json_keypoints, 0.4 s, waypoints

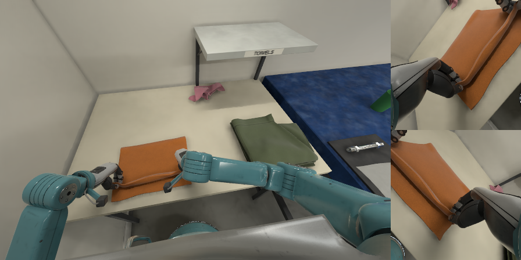R 360 3 33, -8 -2 -100, 96 25 -8, 1, tips 16 40 123, 21 56 125, 4 54 124. L 338 254 33, -13 2 -99, -97 18 14, 0, tips 16 -40 123, 22 -56 124, 4 -55 124. Base. Head -8 52. Camera 141 -10 560, 61 -8 -79, -14 -99 0
{"right": {"points": [370.2, 5.0, 152.5, 350.5, 0.2, 33.7, 370.4, 5.3, 32.0], "thumb": [16.2, 39.6, 123.2], "index": [21.3, 55.9, 124.9], "middle": [4.4, 54.3, 124.3]}, "left": {"points": [353.9, 251.0, 151.7, 327.9, 255.6, 34.2, 347.8, 251.9, 31.4], "thumb": [15.5, -40.1, 123.0], "index": [21.8, -56.3, 124.5], "middle": [4.2, -54.8, 123.9]}, "base": [0.0, 0.0, 0.000], "head": [-0.138, 0.909]}

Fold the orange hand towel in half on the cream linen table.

{"right": {"points": [367.8, 5.9, 149.3, 347.6, 0.8, 30.7, 366.9, 5.6, 28.9], "thumb": [17.1, 53.4, 118.0], "index": [20.3, 45.1, 120.6], "middle": [4.1, 51.4, 122.7]}, "left": {"points": [351.1, 250.6, 148.7, 324.6, 255.2, 31.3, 344.1, 251.6, 28.5], "thumb": [17.1, -53.0, 117.6], "index": [20.8, -47.4, 121.4], "middle": [4.4, -52.0, 122.7]}}
